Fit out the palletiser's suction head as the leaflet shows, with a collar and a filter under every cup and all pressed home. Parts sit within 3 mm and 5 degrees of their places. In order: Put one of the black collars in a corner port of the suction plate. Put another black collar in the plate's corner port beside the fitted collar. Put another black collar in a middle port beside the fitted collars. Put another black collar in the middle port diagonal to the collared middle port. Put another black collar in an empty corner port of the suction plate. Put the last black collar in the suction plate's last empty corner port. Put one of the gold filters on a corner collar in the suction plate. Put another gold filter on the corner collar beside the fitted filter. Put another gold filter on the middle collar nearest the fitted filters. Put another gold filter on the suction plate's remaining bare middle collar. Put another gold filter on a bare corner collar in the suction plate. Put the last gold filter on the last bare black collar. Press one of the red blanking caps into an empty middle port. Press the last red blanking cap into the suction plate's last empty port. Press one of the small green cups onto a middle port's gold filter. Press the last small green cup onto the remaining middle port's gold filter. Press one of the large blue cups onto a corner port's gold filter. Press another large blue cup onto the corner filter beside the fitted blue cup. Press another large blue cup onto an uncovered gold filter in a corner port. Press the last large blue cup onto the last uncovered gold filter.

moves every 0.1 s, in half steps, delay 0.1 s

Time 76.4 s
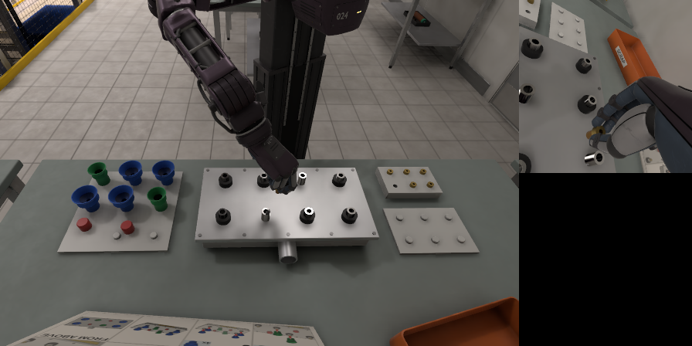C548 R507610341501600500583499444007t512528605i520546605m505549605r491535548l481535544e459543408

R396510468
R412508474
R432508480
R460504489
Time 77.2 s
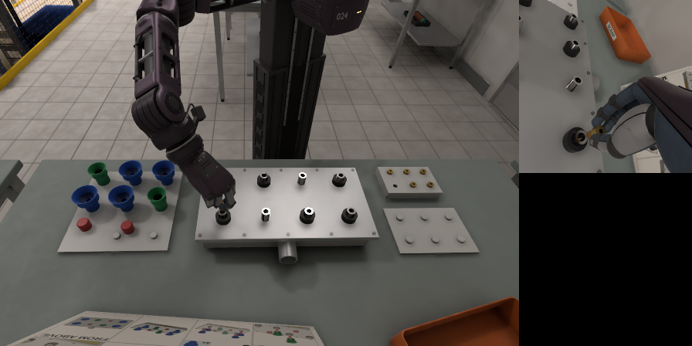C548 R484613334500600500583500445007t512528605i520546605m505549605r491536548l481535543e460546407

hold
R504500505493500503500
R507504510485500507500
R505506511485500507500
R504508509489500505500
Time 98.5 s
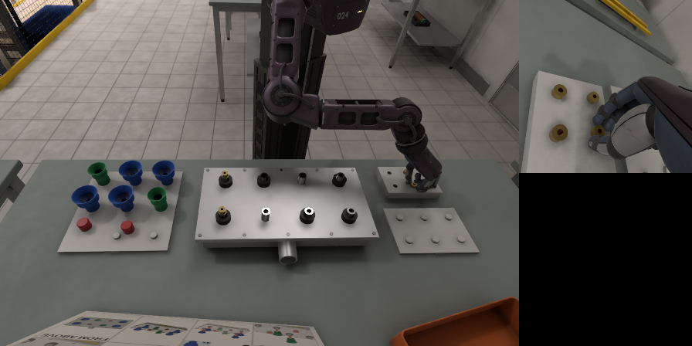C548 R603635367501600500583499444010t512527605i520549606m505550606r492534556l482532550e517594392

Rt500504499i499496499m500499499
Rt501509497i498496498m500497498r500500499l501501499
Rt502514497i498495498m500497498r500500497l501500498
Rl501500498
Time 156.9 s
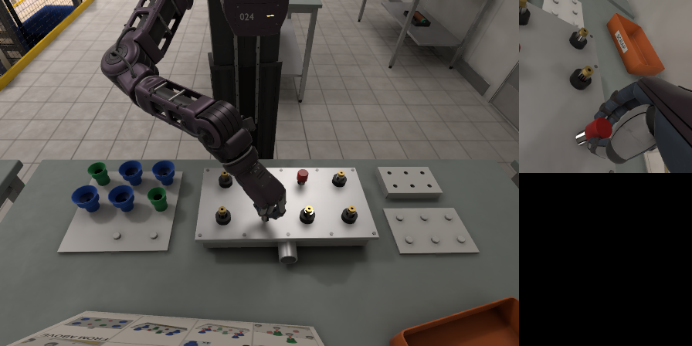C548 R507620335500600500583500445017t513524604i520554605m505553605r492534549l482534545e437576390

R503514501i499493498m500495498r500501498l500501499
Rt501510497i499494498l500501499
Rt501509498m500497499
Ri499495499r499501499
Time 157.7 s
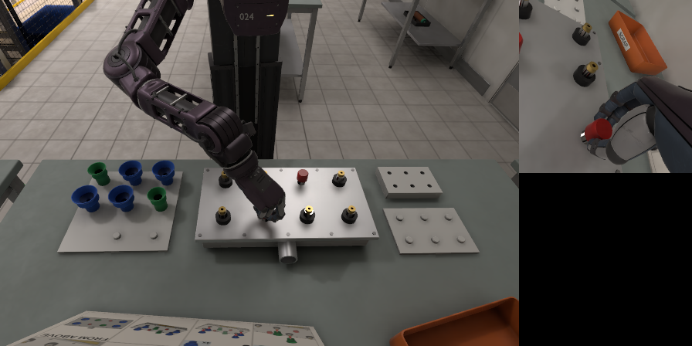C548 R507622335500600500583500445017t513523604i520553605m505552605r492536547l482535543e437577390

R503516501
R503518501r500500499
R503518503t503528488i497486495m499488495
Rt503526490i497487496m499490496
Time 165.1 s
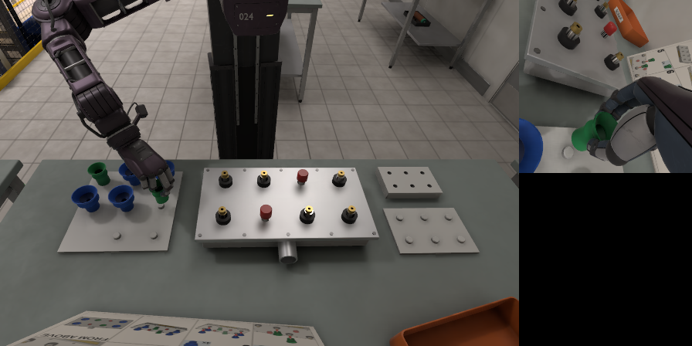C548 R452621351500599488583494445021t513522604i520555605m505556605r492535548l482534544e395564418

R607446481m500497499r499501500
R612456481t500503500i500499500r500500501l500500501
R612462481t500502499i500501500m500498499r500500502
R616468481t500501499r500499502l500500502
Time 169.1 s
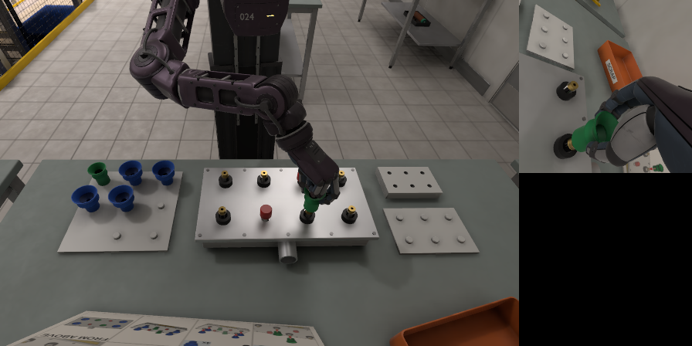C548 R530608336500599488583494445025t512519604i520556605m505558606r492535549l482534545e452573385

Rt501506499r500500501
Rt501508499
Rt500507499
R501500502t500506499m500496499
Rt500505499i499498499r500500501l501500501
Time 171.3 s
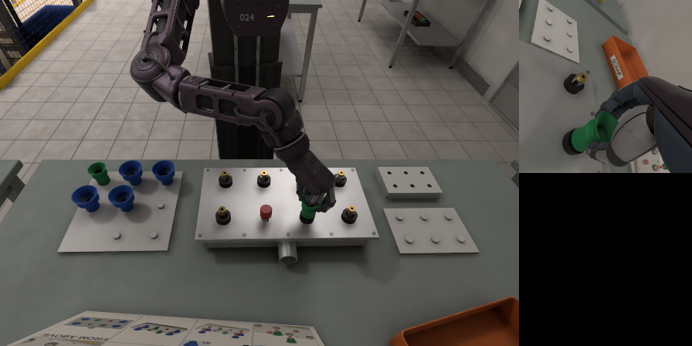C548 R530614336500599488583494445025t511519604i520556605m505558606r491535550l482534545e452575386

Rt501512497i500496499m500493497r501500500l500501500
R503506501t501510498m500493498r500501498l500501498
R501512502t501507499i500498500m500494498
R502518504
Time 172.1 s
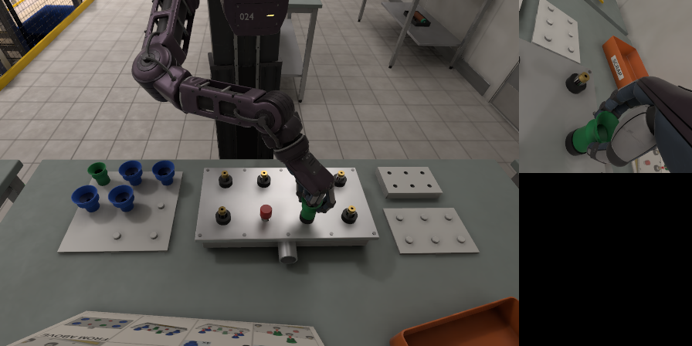C548 R530616336501599487583492445025t511519604i521556606m505558606r492535549l482534545e452577386

Rt503509499i499496499m500493499
Rr500500499l501500500
R499524498m500493498r500500499
R499516498
R499506498
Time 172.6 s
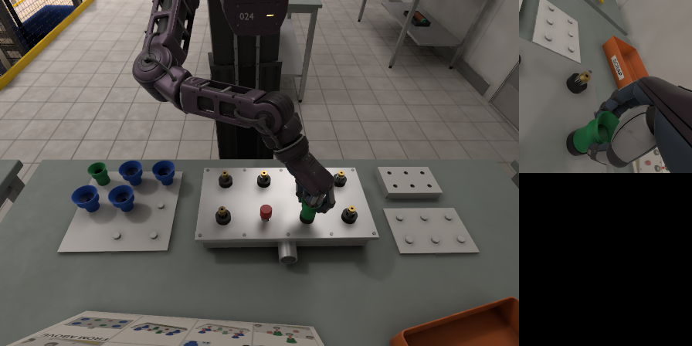C548 R530616336501599487583492445025t510519604i520556605m505558606r492535550l482534545e452577386

R499496498
R500490500
R500490500t501510498
Rr500501499l500500499
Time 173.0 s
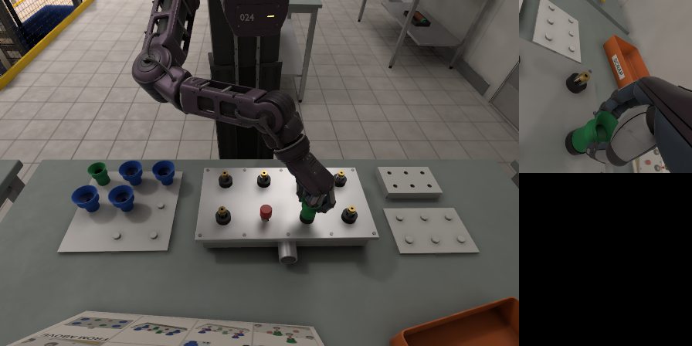C548 R530616336500599489583494445025t512519605i520555605m506558606r492535550l482534545e452576386

Rt500508498i499498499m499494498
Rt500506499m499495499
Rt499505499i500499500m500496499r500500501l500500501
R501494502t500503500m500498499
R501498502t500501500i500499500m501500500r500499500l501500500
R501500502t500498500i500502500m500503500r500500499l500500499
Rt500496500i500504500m500505500
Rt500489499i500514499m500512499r500500501l500500501
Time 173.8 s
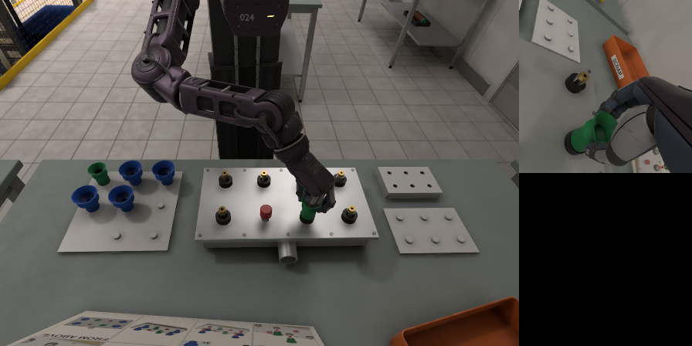C548 R530615336500599488583493445029t512517605i520557606m506559606r492535549l482534545e452576386

Ri499514499m500511499r500498503l500500502
Rt501494500i500509500l500500503
Rr500498503
Rm499500500r500500502
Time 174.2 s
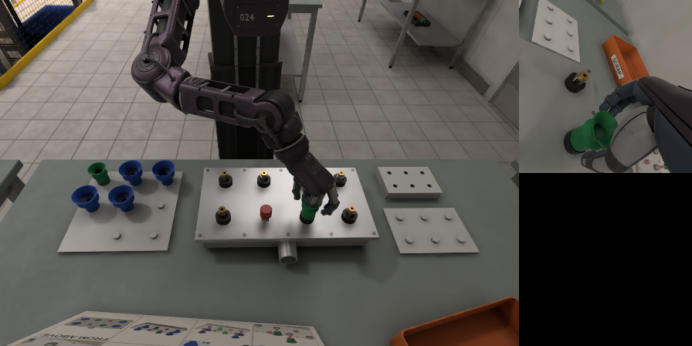C548 R530615336500599488583494445051t513507604i520571605m506571605r492533552l482534547e452576386

Rr500500502l500500501
R502490504l500500501
R502472504r500500501l500500501
R494454505i500501500m500501500r500501501l501499502
R479448507r500501501
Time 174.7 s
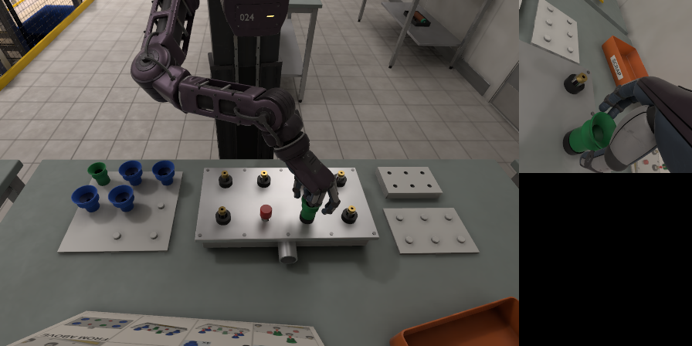C548 R530612336500599488583494445051t513507605i520571605m505571605r492533554l482534549e451574385

R454452514
R425466523
R401478529
R389488532
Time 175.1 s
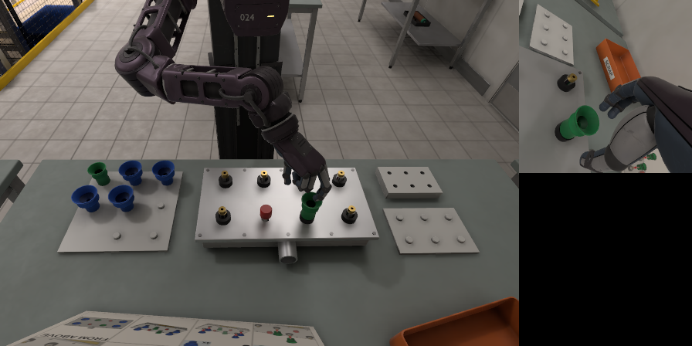C548 R519604339500599488583493445051t513507605i520572605m505572605r492534555l482533550e438572387

R386496533
R386504533e393484550
R386508533
R388512533
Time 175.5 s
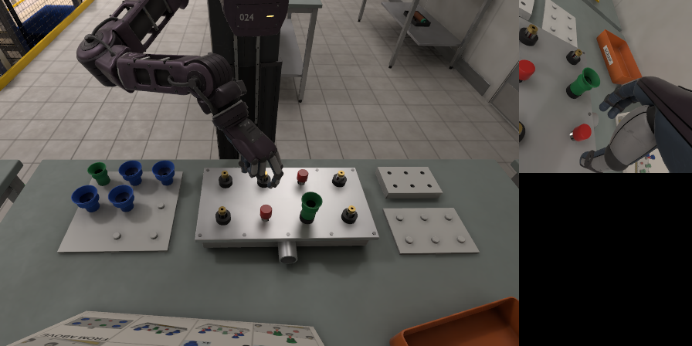C548 R497604345500599488583493445051t513507605i520572605m505572605r492534555l482533550e418570397

R388512533
R388514533
R389516530
R389518530
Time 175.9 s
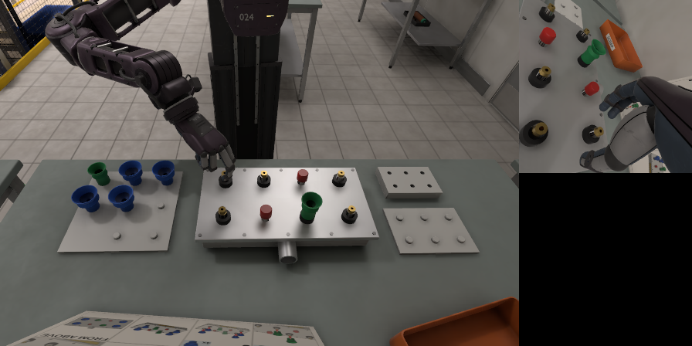C548 R474606351500599488583493445051t513507605i520572605m505572605r492534555l482533550e401565411

R390520529
R389520532
R391522531
R389524530
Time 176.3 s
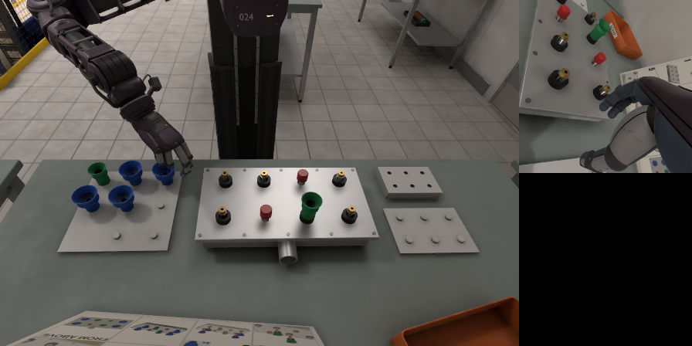C548 R453610356500599488583493445051t513507605i520572605m505572605r492534555l482533550e390557425

R390526529
R390526529
R390528529
R391530531
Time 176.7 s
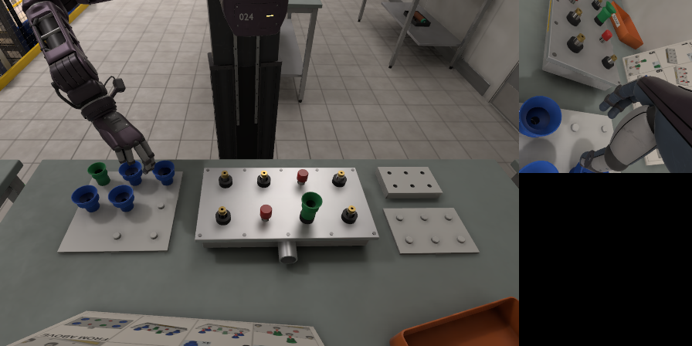C548 R431615362500599488583493445051t513507605i520572605m505572605r492534555l482533550e386548435

R395532529
R398532528
R414530523
R436522518
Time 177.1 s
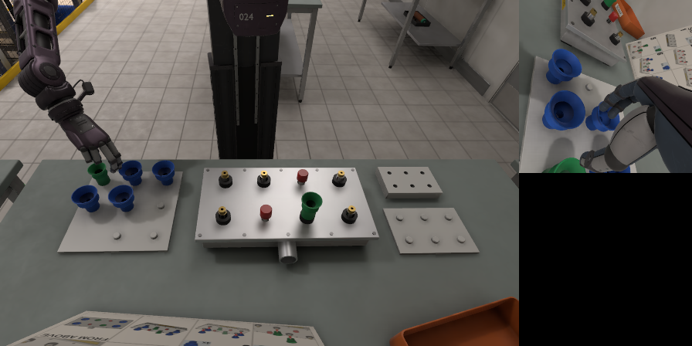C548 R410622367500599488583493445051t513507605i520572605m505572605r492534555l482533550e384544439

R463514510
R485506505
hold
hold
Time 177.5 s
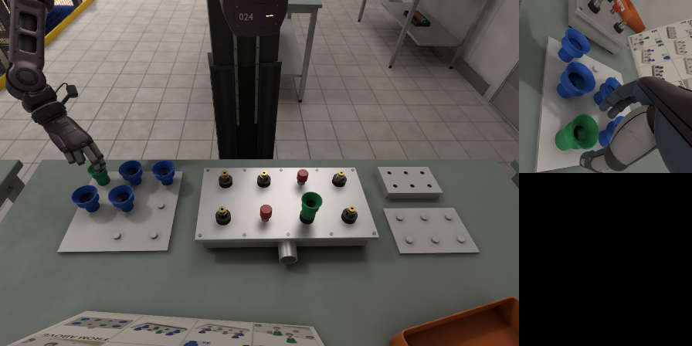C548 R403624369500599488583493445051t513507605i520572605m505572605r492534555l482533550e384545440

hold
hold
hold
R504500498
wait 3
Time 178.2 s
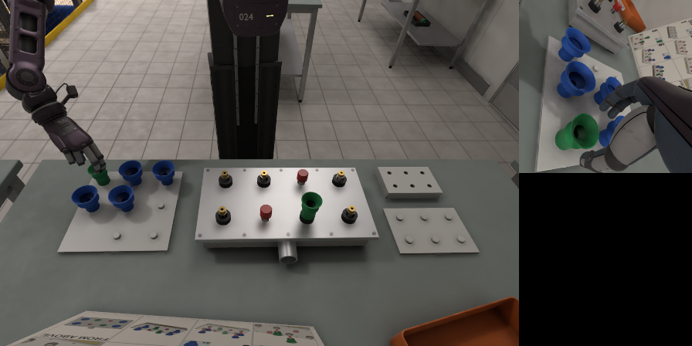C548 R403624369500599488583494445051t513507605i520572605m505572605r492534555l482533550e384545439

R507508506
R509516509
R509526509
R507528506
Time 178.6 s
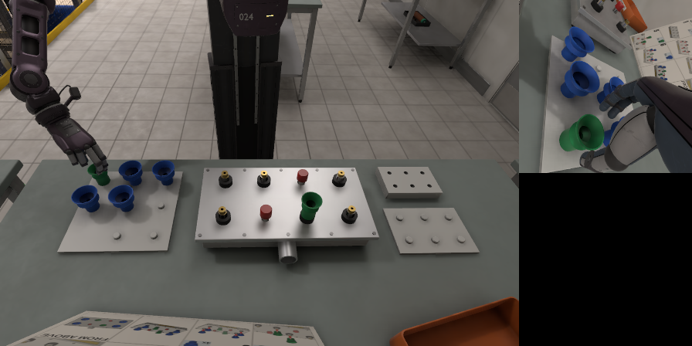C548 R404627370500599488583494445051t513507605i520572605m505572605r492534555l482533550e384546439

R505528502
R503524501
R503516501
hold
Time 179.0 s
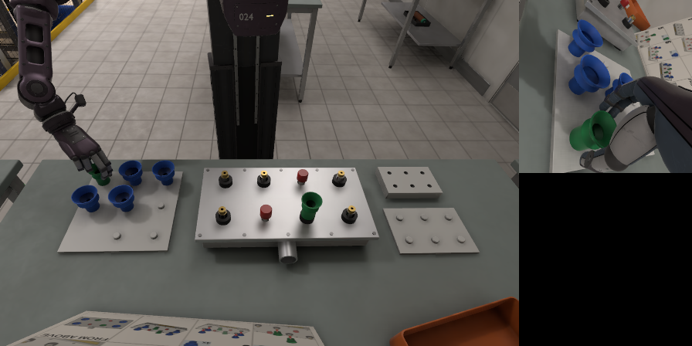C548 R405632371500599488583493445051t513507605i520572605m505572605r492534555l482533550e385548438

hold
Rt500505500i500494500m500494500
Rt500511500i500488500m500488500
Rt500511500i500488500m500488500
Rt500501500i499499500m500499500
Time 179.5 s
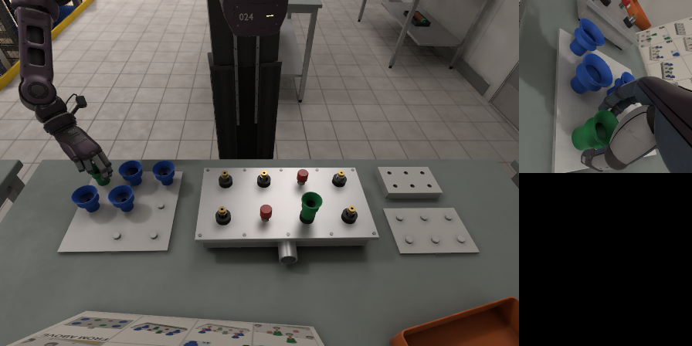C548 R405632371500599488583494445036t513514605i520563606m505563605r492534555l482533550e385548438

Rt500505499i499497499m500497499r500500499l500500499
Rt500504500i500496500m500496500r499500500l499500500
Rl500500501
Ri500501500m501500500r500500501l500500501
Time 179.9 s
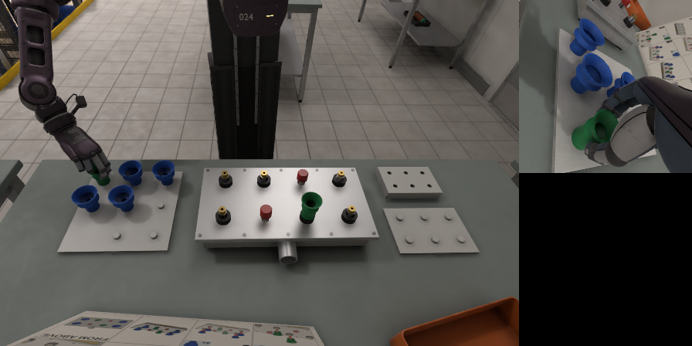C548 R405632371500599488583494445027t513519605i520559605m505559605r491534555l482533550e385548438

Rt500507498i499499499m500498498r500500499l501500499
Rt501513497i499496499m500495498r500500497l501500498
Rt501513497i499494499m500493498
Rt501513497i499492499m500491498l501500498
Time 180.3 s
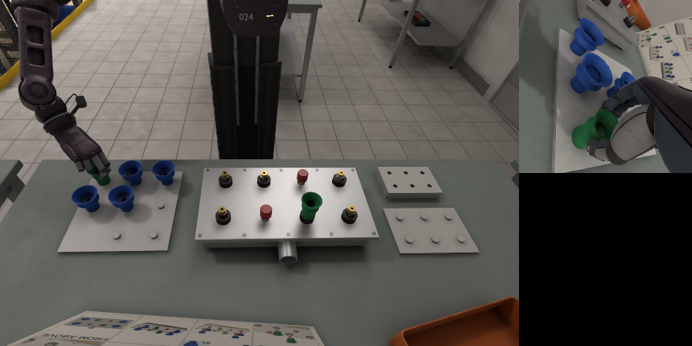C548 R405632371500599488583494445024t513522604i520558605m505559605r491534553l482533549e385548438

Ri499492498r500500498l501500498
Rm500491497r500500498
Rr500500498l500500498
Rt501511497i500495499m500493498r500500498l500500498
R503492501t501510497i500496499m499494498r500500498
R503480501r500501498l500500498
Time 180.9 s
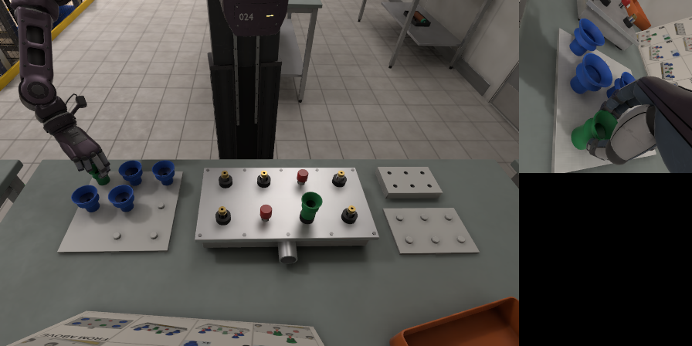C548 R405632371500599488583494445022t513523604i520556605m505557605r492533550l482533545e385548438

R502470499t500508498r500501498
R503464501i500497499m500495498l500501499
R503462501i500496499r500501499l500501499
R504460500t500509498m500494498
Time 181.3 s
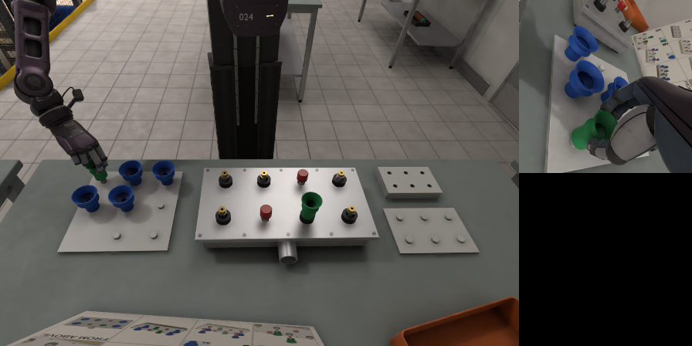C548 R405626371500599488583494445021t513523604i520556605m505557605r492534548l482534544e384544440

R519454498t500510498r500501499l500501499
R541444495
R569442493r500501499
R594446491t501508498
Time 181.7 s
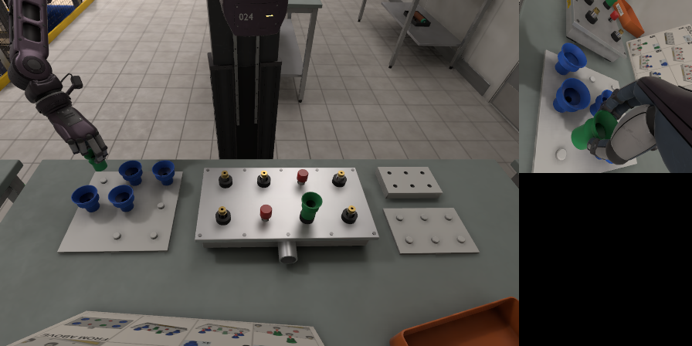C548 R411616370499599488583494445021t513523604i520556605m505557605r492535547l482535543e384540442

R611454488t500507499i499497500m500495499
R617462487t500506499m500496499
R618470489t500505499i499498500m500497499r500500501
R620476488t500504499i500499500m500498499l500500501
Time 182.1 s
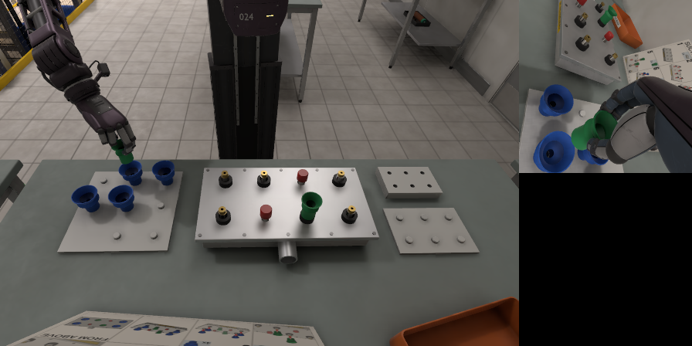C548 R432608368499599488584494445021t513522604i520556605m505557605r492536547l482535543e385542439

R623480487t500502500r500499502l501499502
R621484487t500501500i501500500m500499500r500499503l501499503e521572445
R621488487r500499503
R624490488r500499503l500500502
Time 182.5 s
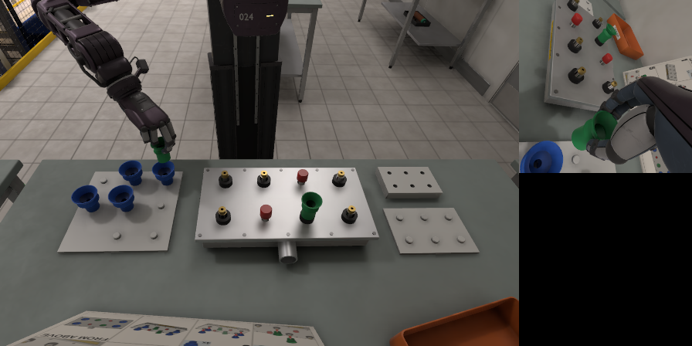C548 R455605365500599488583494445023t513521605i520557605m505557605r492535550l482534545e389556428

R624494488t500501500i499500500l500500502
R622496489r500500502
R620500490m500499500l500499502
R622506489t500501500r500500502
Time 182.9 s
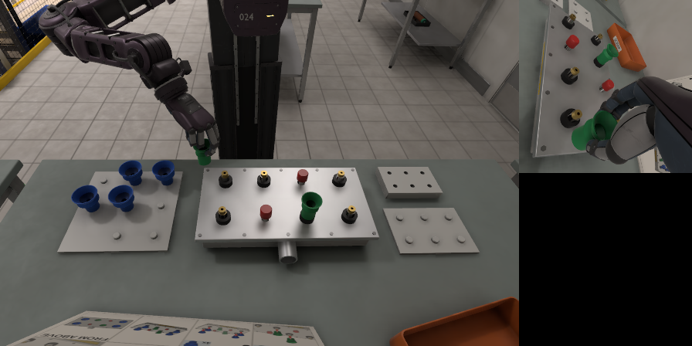C548 R479605363500599488583494445024t513521605i520557605m505558605r492534553l482533548e402571412

R620510488
R616514490
R598514494
R573512496i500501500
